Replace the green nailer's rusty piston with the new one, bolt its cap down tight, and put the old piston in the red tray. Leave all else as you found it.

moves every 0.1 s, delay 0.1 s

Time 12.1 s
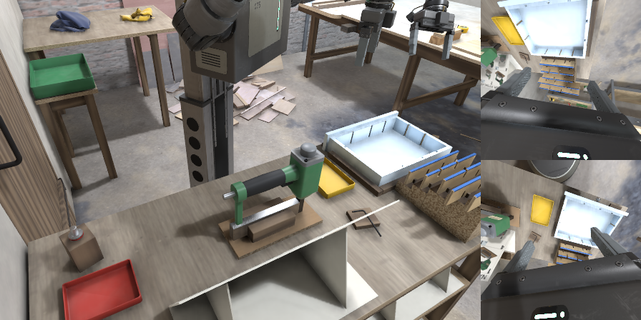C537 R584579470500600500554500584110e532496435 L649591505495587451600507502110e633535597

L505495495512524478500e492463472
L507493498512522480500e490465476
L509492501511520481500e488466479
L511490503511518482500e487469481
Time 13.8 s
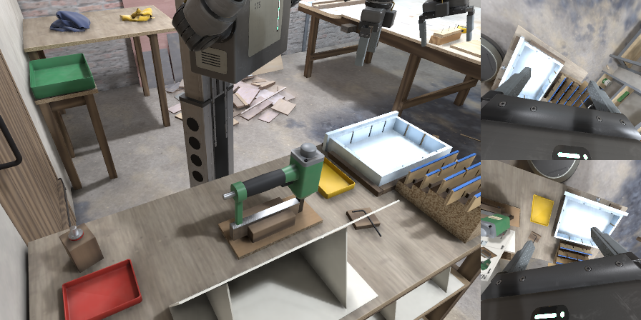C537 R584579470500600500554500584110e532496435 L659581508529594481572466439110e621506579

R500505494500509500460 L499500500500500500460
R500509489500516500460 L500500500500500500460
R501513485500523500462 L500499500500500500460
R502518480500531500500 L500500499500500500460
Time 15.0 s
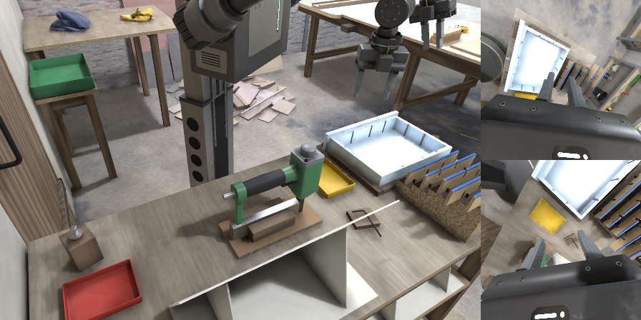C537 R585600446500600500596500473064e533513417 L640583495523593472557463427026e620506575

R501523476500539500500 L444505462495519501500
R501523475500539500500 L444505463495519500500
R501524475500538500500 L444505465494518500500
R501524475500539500500 L443506465494518499500
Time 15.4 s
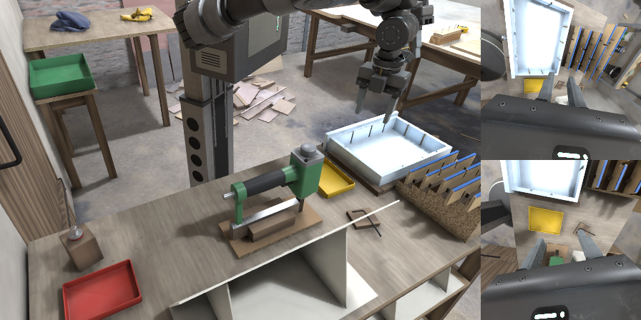C537 R586609436500600501567501426064e533522410 L617585480514591460537458417026e619506567

R501524477499538500500e499514491 L443507464493518499500
R501523477499539500500e498510493 L442507463493518498500
R501522477499538499500e498513492 L442507464493518498500
R501522477500539499500e497519489 L444506464493517498500
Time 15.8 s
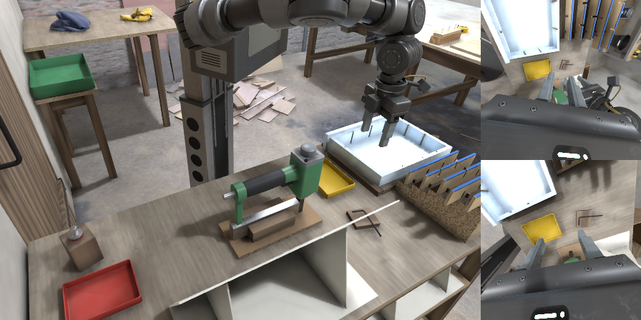C537 R586619427500600500519500402064e532528406 L594588466505586450514450415026e616507553

R501523477500539500500 L448505465493515498500
R501523476500538500500 L457504470494512498500e485503468
R501523476500538500500 L465503477496509498500
R501522476499539500500 L477502485497505499500
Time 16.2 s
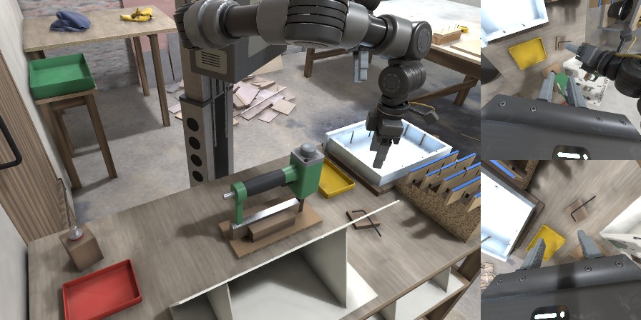C537 R587628417500600500466500406064e531538402 L576590453499582443498443418026e610508539

R501522476499539500500 L486501492
R502522476499538500500
R502523476500538500500 L499500500
R502524476500537499500
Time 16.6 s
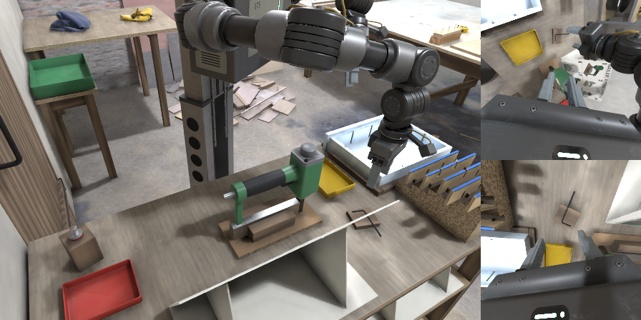C537 R587638407499600500422500438064e531547400 L572590451498581442496442419026e608509537

R502524475500535499500
R501522476499530500500
R501519478499523500500
R501515484500514500500
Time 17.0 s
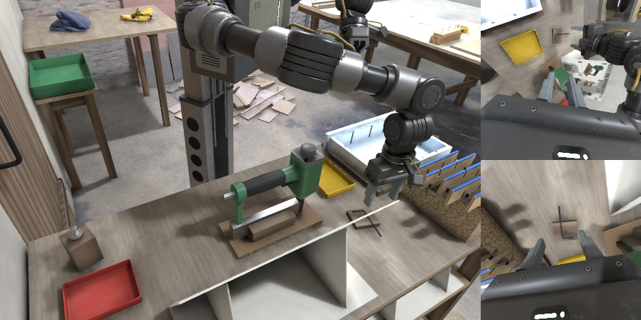C537 R588647397500600500403500476064e531556399 L572590451498581442496442419026e608509537

R501510489500507500500
R501504494
R500501498
hold
